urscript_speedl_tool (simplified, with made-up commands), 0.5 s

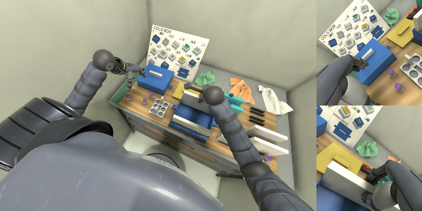R 240 531 347, 1 100 5, 47 -5 88, 13, tips 15 31 124, 24 58 125, 6 59 125, -10 42 56, -22 41 51. L -115 460 408, 0 100 0, -60 0 -80, 96, tips 15 12 123, 21 -106 124, 4 -106 125, -13 -107 122, -28 -104 102. Base. Camera 684, 0 87 50, 100 0 0

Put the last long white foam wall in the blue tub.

right: speedl(in_tool([-0.002, 0.008, 0.044, -0.05, -0.01, 0.00]), a=5)
right: rq_move(255)
right: set_thumb([-0.001, -0.018, 0.007])
right: set_index([0.001, 0.011, 0.005])
right: set_middle([0.001, 0.007, 0.005])
right: set_ring([0.000, 0.000, 0.000])
right: set_little([0.000, 0.000, 0.000])
left: speedl(in_tool([0.000, 0.000, 0.000, 0.00, 0.00, 0.00]), a=5)
left: rq_move(0)
left: set_thumb([0.000, 0.000, 0.000])
left: set_index([0.000, 0.000, 0.000])
left: set_middle([0.000, 0.000, 0.000])
left: set_ring([0.000, 0.000, 0.000])
left: set_little([0.000, 0.000, 0.000])
set_base([0.000, 0.000, 0.000])
